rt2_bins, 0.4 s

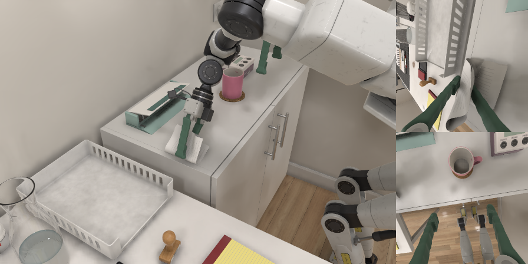R 511 45 983, 0 0 -100, 0 -100 0, 124. L 607 430 820, 0 61 -79, 1 -79 -61, 8. Camera 170 1057 1469, 42 -68 -60, -85 -52 0

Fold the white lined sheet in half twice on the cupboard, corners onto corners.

0 128 128 128 128 128 128 0 128 130 129 116 128 128 229
